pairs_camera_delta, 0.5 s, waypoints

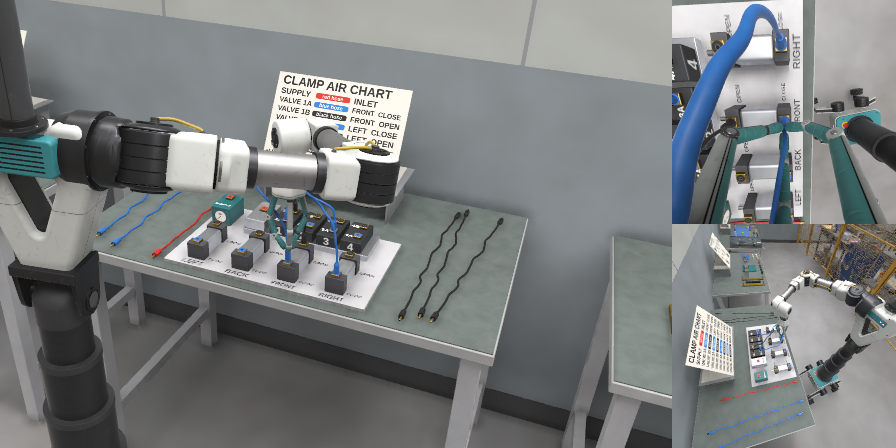R -119 54 1652, -5 87 49, -80 26 -55, 5, tips 0 -8 201, 7 4 201, -8 5 200. Base. Camera 1803, 5 -87 -48

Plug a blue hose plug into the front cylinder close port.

position x=+0 y=+9 z=+4 rotation rx=-0.1 ry=+0.0 rz=+0.0 grip=-5 thumb thumb_x=+0 thumb_y=+11 thumb_z=-4 index index_x=-12 index_y=-7 index_z=-5 middle middle_x=+11 middle_y=-6 middle_z=-5 | base forward=+0 left=+0 turn_left=+0.0
